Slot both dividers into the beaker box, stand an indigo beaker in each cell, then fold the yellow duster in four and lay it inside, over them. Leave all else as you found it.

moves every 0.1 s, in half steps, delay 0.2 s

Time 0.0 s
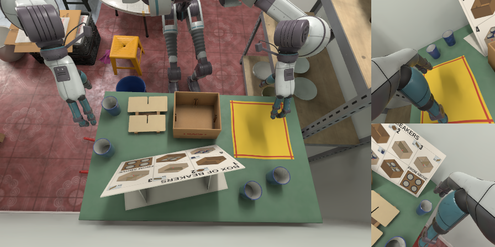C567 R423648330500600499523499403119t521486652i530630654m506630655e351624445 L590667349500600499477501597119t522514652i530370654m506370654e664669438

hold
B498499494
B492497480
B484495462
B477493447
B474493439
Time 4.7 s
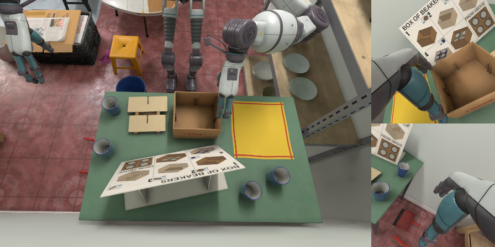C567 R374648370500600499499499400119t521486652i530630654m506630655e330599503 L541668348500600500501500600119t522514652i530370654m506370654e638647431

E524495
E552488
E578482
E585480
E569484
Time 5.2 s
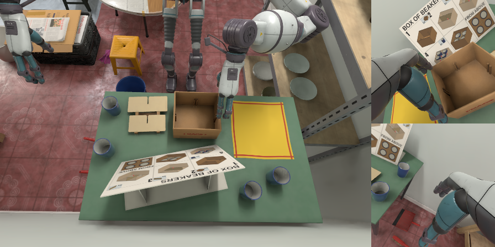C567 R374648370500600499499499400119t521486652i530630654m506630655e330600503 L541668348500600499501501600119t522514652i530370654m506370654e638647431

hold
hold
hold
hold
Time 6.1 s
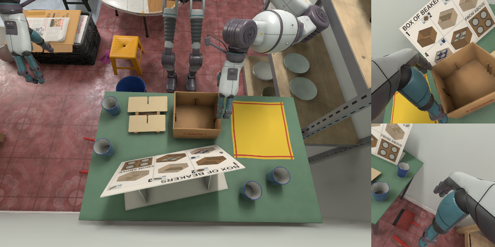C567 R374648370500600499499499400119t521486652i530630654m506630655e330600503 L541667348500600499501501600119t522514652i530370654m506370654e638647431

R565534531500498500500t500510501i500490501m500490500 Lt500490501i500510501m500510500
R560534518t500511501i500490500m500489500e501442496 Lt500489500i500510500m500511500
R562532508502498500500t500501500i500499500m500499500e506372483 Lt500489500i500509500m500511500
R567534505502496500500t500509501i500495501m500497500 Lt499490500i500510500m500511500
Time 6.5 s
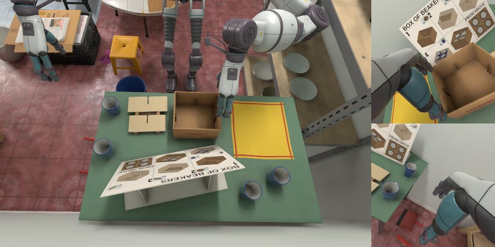C567 R383653374500600499500499400106t522495653i530620655m506622654e330613503 L540667348500600499501501600106t522505653i530380655m506378654e638646431

R572538500t500502500i500498500m500498500 Lt499490500i500510500m500511500
R573542494t500503500m500495500 Lt500489500i500511500m500511500
R578544491500498498500t500501499i500499499m500496500 Lt500488500i500510500m500511500
R583548486t500506500i500498500 Lt500489500i500511500m500511500
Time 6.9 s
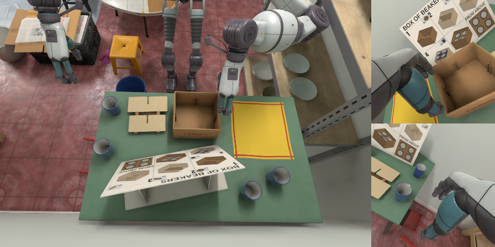C567 R397660375499600500502500400095t522501654i530615655m506618654e332588497 L541667348500600499501501600080t521493653i530392655m506392654e638646431

R591552486498498498500t500499500i500501500m500499500 Lt500490500i500511500m500511500
R598556483t500499500i500499500 Lt500491500i500511500m500511500
R601558480498498498500 Lt500491500i500506500m500505500
R606560477i500499500 Lt500492500i500506500m500505500
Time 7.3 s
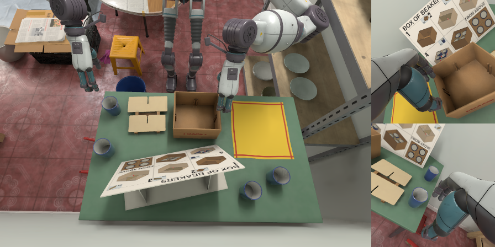C567 R415671372500600500503500400092t521503654i530615655m506615654e340572479 L541667348500600499501501600053t521480653i530406655m506406654e638646431

R608562476500498500500 Lt500499500m500502500
R611564474 Lt501491498i500511498m500506499
R611564472498498498500 Lt500499500i500501500m500502500
R600558474 Lt500496499i500503499
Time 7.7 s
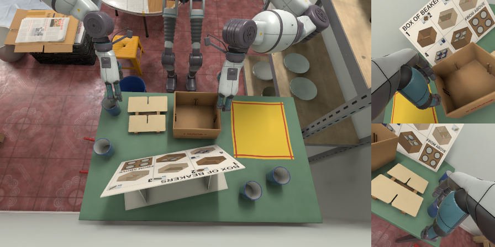C567 R437683368499600501504501400092t521502653i530614655m506615654e352568453 L541667348500600499501501600039t521472653i530413655m506412654e638646431

R585550476498498498500 Lt500502501i500496501
R557532484
R526514494
hold
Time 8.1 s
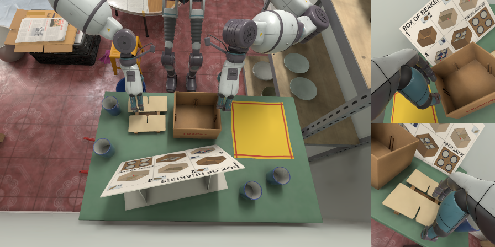C567 R456695362500600501505501400092t522502653i530614655m506615654e368573430 L541668348500600499501501600034t521469653i530416654m506414654e638646431

hold
hold
hold
hold
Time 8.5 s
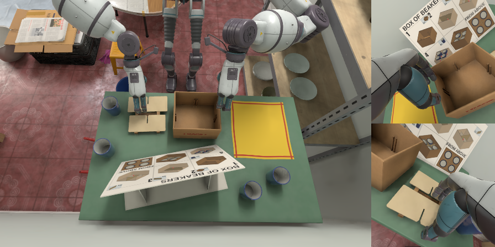C567 R458696362500600500505500400092t521502653i530614655m506615654e370575427 L541667348500600499501501600036t521470653i530414655m506414654e638646431

R500500498 L500500498
hold
R500500498 L500500500
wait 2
R502512500500500502500e490528498
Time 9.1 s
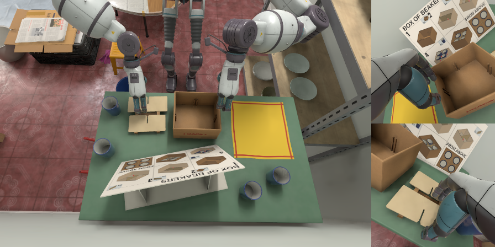C567 R458696362500600500505500400092t521502653i530614655m506615654e370575427 L541667348500600499501501600036t521470653i530414655m506414654e638646431

R502524500e489546495
R500532500e491542494
R500528500e495530495
R502522498e499518494
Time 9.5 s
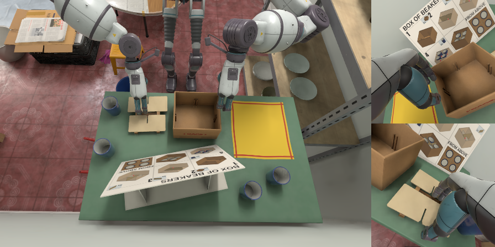C567 R458699362499600500505500400092t521502653i530614655m506615654e369579427 L541668348500600499501501600036t521470653i530414655m506414654e638646431

R502522502
R500514500
hold
hold
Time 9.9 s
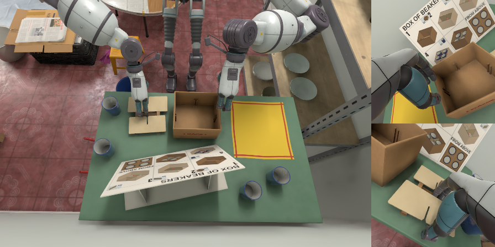C567 R459703362499600500505500400092t521502653i530614655m506614654e369584425 L541668348500600499501501600036t521470653i530414655m506414654e638646431

Rt500501500m500498501
R498504498t500504500i500496500m500494501 L497500497
R499504496t500508500i500492500m500491501 L477490493494506499500
R499504496t500510500i500490500m500489500 L456480486488512497500
Rt500501500i500501500m500499500 L437470481484516496500
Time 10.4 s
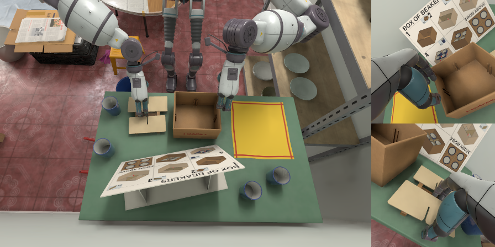C567 R459703361500600499505499400090t522503653i530613655m506613654e369585425 L541667348500600499501501600036t521470653i530414655m506414654e638646431

Rt500501500i500501500m500500499 L427468479482518496500
Rm500501500 L421466478479520495500e456494459
R500500500t500503500i500498500m500499500 L419466479477520495500e459494462
R498476498 L420468484477522495500e461496466
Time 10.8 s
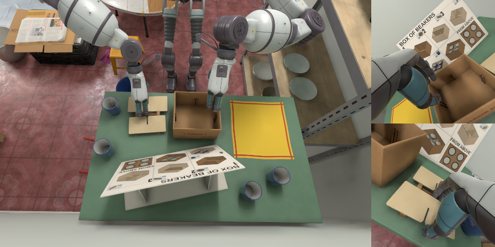C567 R459703361500600499505499400081t522507653i530609655m506608654e369584425 L529662344502599489512510599036t521470653i530414655m506414654e631647425

R495446493505502497500 L419470486474524496500e461502473
R483426478511508486500m500498500 L420470490472526496500e464504477
R472424463522516476500 L419472496472526496500e468502478
R466430451528522467500 L420478500471528493500e473504484
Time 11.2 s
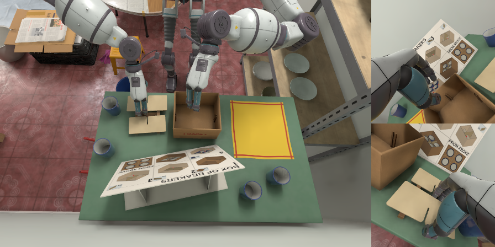C567 R458698360500600500505500400080t522508653i530608655m506608654e369581427 L512655339503596472528526593036t521470653i530414655m506414654e622646417

R471436446531526464500 L423484505471528493500e476504486
R481444448531526464500 L430490509470528495500
R490450455529526464500 L435494516470530495500
R501456459529526464500 L444500522470530495500
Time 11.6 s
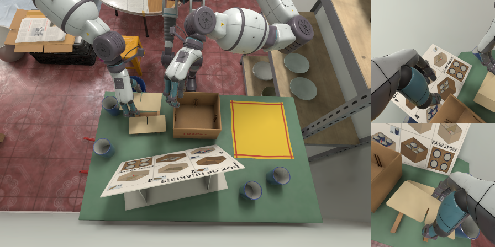C567 R453684352522596516493519402080t522508653i530608655m506608654e365572434 L495649339500588453546541578036t522470653i530414655m506414654e615646413

R508464465531526464500 L449504527470528495500
R519472470531526464500 L454508531470528495500e508518512
R525480473529524464500 L459514534473528494500
R529486480526522469500 L471514530477524495500
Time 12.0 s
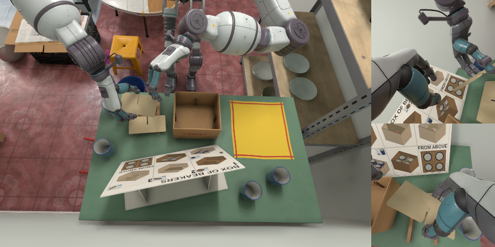C567 R454673344550582529483542411080t522508653i530608655m506608654e363576434 L482648342493576436562554557036t522470653i530414655m506414654e614650413

R528490486520518474500 L480512526482520498500
R518494492512510484500 L490506516490512500500
hold
hold
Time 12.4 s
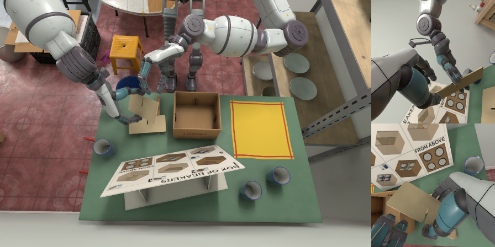C567 R461669339571562533482562423080t522508653i530608655m506608654e363583432 L475650348484565426573559535036t522470653i530414655m506414654e615653416

R500500502
L499504496t500498500i500503500m500502500
L492520472t500494500i500506500m500505500
L485540449i500506500e479516495
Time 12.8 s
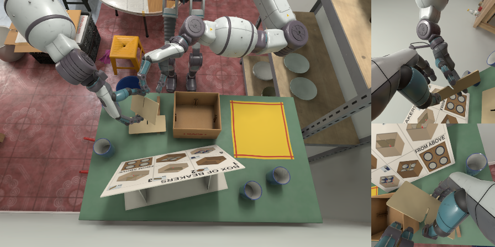C567 R461669339573559533483564425080t522508653i530608655m506608654e363584431 L475650349482564425573560533036t522470653i530414655m506414654e616654416

L482548443t500495500i500506500m500505500e477516495
L487542450t500496500i500506500m500505500e480518497
L492524472t500496500i500506500m500505500e488512499
L498508491t500496500i500506500m500505500e496504499
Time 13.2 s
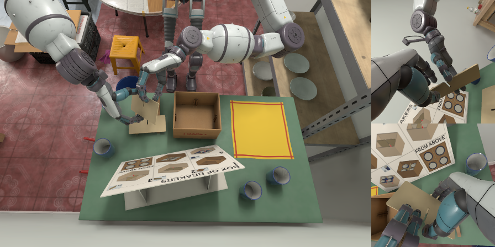C567 R461669339573559533483564425080t522508653i530608655m506608654e363584431 L472657340482564425573559533025t522465653i530420655m506419654e613656416

Lt500496500i500506500m500505500
Lt499496500i500507500m500505500
Lt499495500i500507500m500505500
Lt500495500i500506499m500505500
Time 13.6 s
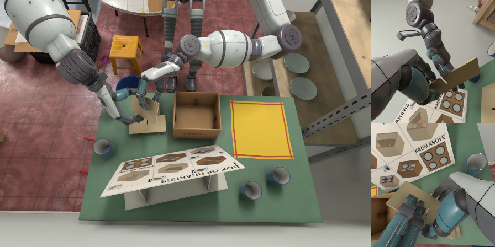C567 R461669339573559533483564425080t522508653i530608655m506608654e363584431 L471660337482564425573560533013t522460653i530428655m506425655e611657415

Lt500495500m500505500
L500500500t500495500m500505500
Lt500498499i500503499m500500499
Lt501494498i500506498m500501499
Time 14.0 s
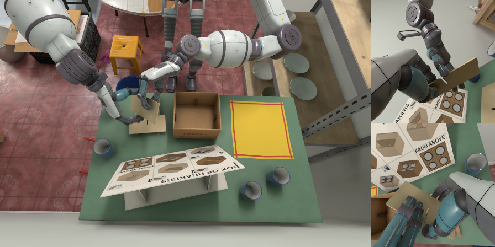C567 R461669339573559533483564425080t522508653i530608655m506608654e363584431 L471660337482564425573560533002t521455654i530434655m506431655e611657415

Lt501489496i500510497m500502498
Lt501488496
Lt501488496i499510496m500503499
Lt501488496i499510496
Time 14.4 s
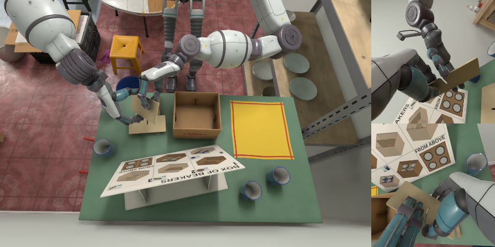C567 R461669339573559533483564425080t522508653i530608655m506608654e363584431 L471660337482564425573560533000t521453653i530435655m506433654e611657415

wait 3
R500498500t500501500m500499500 L500498502
R500496500t499500500i500499500m500499500 L500496502
R500494500t500499500i500501500m500501500 L500494500
R500494500 L500494500
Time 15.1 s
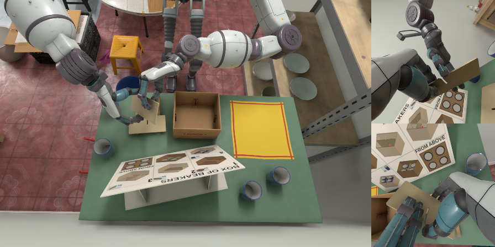C567 R461669339573559533483564425080t522508653i530608655m506608654e363584431 L471660337482564425573560533000t521453653i530435655m506433654e611657415

R500494500t500499500i500502500m500502500 L500494500
R497492497t500498500i500502500m500502500 L500494500
R483484492t500495500i500505500m500506500
R472476487496498501500t500492500i500509500m500509500 L504496499502498500500
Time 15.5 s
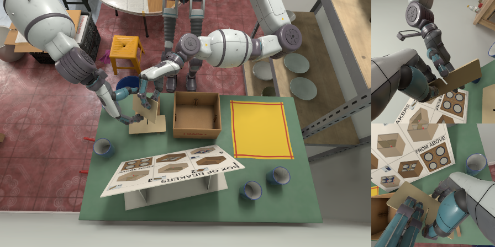C567 R461668339573559533483564425082t521507653i530609655m506609654e363584432 L471659337482564425573560533000t521453653i530435655m506433654e611657415

R486480491485492505500i500507500m500507500 L525480498512488503500
R508492500476486507500e494498507 L551458493523478507500
R527504506471482510500e497500503 L574448492530468511500
R533510510469480511500e502492502 L584450491536464512500e522458495
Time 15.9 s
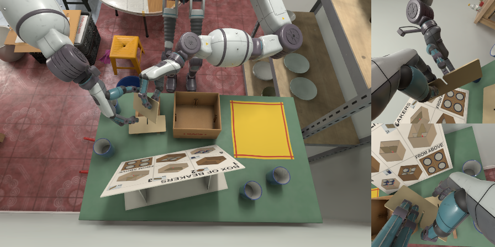C567 R458664337572562532484560422098t521499653i530617655m506617655e362583433 L473657336484566427571559538000t521453653i530435655m506433654e612656415

R533512510469480509500 L587462495539462511500e521460497
R533510510467482509500 L587470495539462511500t503487496m500505498e521464499
R532510511467482509500 L586486501540460513500e520476503
R532510511469482509500 L588496502540460513500e521482507
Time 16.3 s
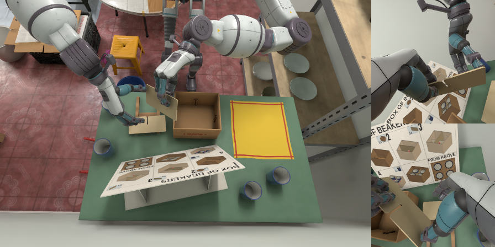C567 R464666339562573527492540409099t521498653i530618655m506618654e362582434 L490648336493581442554552566000t520454653i530437654m506431655e617648414

R533510510469480509500 L589510506539462511500e522488511
R535510510469480509500 L590524508539462511500e525494516
R532512511469482509500 L592540511540462511500e528506523
R530510511472484508500 L588548512539462511500e527508525
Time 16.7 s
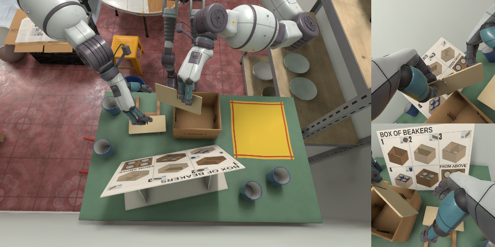C567 R470668340554583517503518402099t521498653i530618655m506618654e364578433 L508647337497594465529534589000t521454653i530436654m506433654e621644416

R524510510476486507500 L569552512531470507500
R519506506481488504500 L545550510521480505500
R509504504489492502500 L524532503
L508512502504496499500
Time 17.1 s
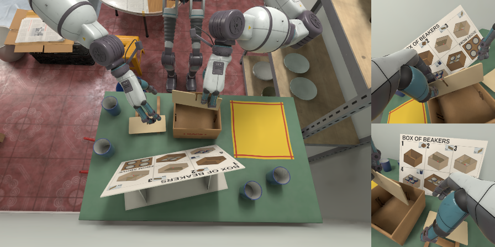C567 R476670342547588505515498401099t521498653i530618655m506618654e365578432 L525656341494599489503511599000t521454653i530436654m506433654e627646421

R500502500500500500500
hold
hold
hold
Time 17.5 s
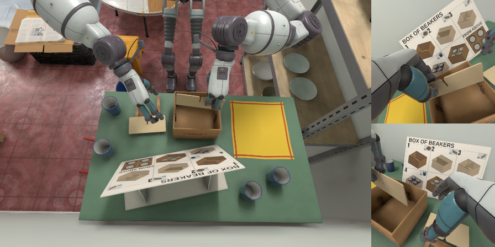C567 R477671342546589503518494402099t521498653i530618655m506618654e364580432 L528660342494600494499506600000t521454653i530436654m506433654e628647423

hold
R500500502
hold
R500500502 Lm501505497
hold
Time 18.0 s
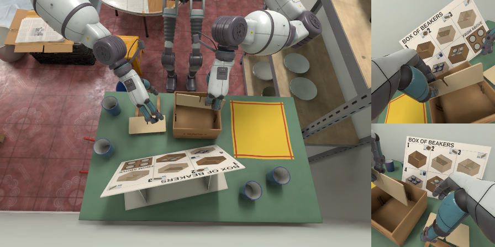C567 R477671342546589503518494402099t521498653i530618655m506618654e364580432 L528660342494600494499506600000t521454653i530436654m506433654e628647423

hold
hold
L500508498500488508500
L498516498501480515500
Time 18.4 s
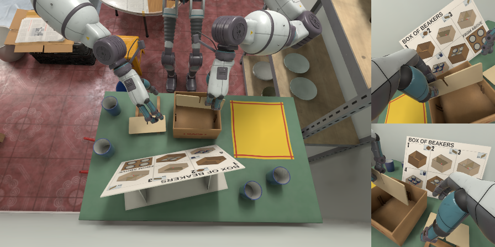C567 R477671343546589503518494402099t521498653i530618655m506618654e364580432 L528660342494600494499506600000t521454653i530436654m506433654e628647423

L498524500500484510500
L500526500
L504520501500498500500
L508512500
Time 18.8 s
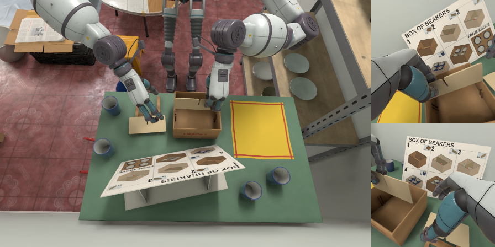C567 R477671343546589503518494402099t521498653i530618655m506618654e364580432 L528664341488599493488505599000t521454653i530436654m506433654e628650424

L506512501501500496500
L500520500499500494500
L494542501500500492500e494508499
L492560500500500492500e495516503
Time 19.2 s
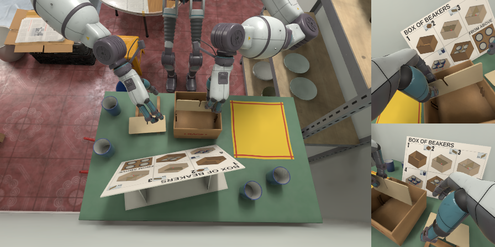C567 R477671343546589503518494402099t521498653i530618655m506618654e364580432 L529667342490599494488505599000t521454653i530436654m506433654e628652425

L496546501
hold
L500498500
hold
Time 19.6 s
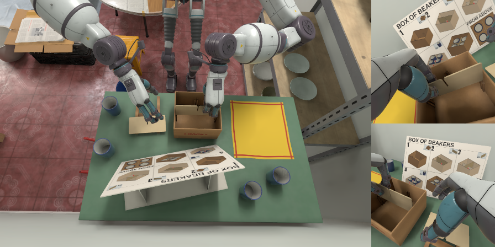C567 R477671342546589503518494402099t521498653i530618655m506618654e364580432 L528676341494600493488506599000t521454653i530436654m506433654e627655425

hold
hold
L500502500500502500500
L502504500500504500500
hold
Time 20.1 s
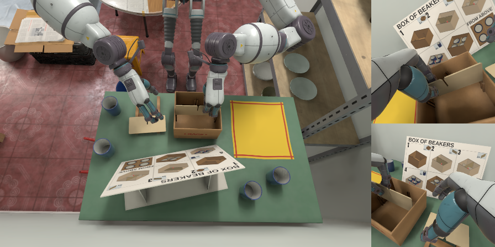C567 R477671343546589503518494402099t521498653i530618655m506618654e364580432 L528676341494600493488506599000t521454653i530436654m506433654e627655425

Lt504488496i499508497
hold
hold
L500510502
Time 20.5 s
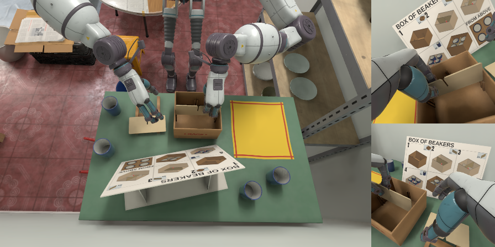C567 R477671343546589503518494402099t521498653i530618655m506618654e364580432 L528677342494600493490506599000t521454653i530436654m506433654e628655426

L500518502
hold
L500514500
hold
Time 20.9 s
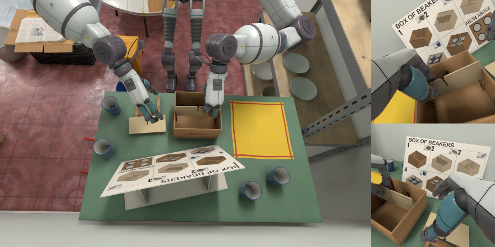C567 R477671343546589503518494402099t521498653i530618655m506618654e364580432 L528677342494600493490506599000t521453653i529436655m506433653e628655426

hold
L500498500
L500486500
hold
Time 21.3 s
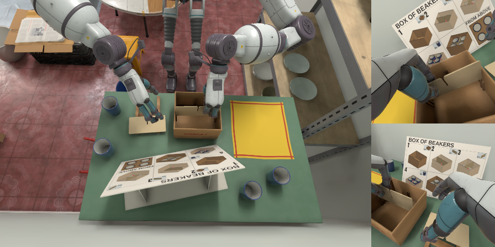C567 R477671343546589503518494402099t521498653i530618655m506618654e364580432 L528678342494600493490507599000t522453653i529436655m506433653e628655426

L500500500
hold
hold
hold
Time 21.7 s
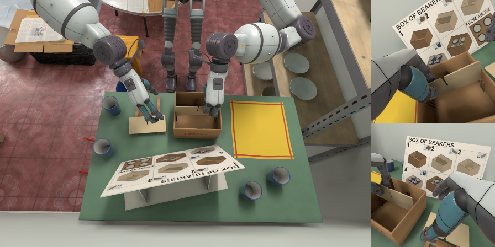C567 R477671343546589503518494402099t521498653i530618655m506618654e364580432 L528676342494600493490506599000t522453653i529436655m506433653e628655426

L500502500500504500500
L500502498500510500500
hold
L500500500
